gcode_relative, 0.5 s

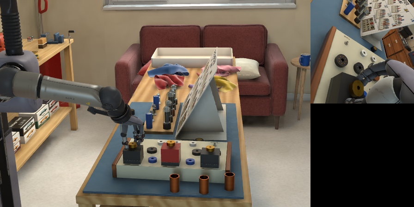R 533 -301 113, 0 -1 -100, 56 83 -1, 33, tips 13 16 105, 19 62 105, 5 62 105, -8 34 55. Base. Camera 799 -1707 718, -13 94 -31, 99 12 -3

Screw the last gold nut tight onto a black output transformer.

G91 G1 X0.5 Y0.4 Z-0.2 A0.5 B-0.1 C32.7 S33.4
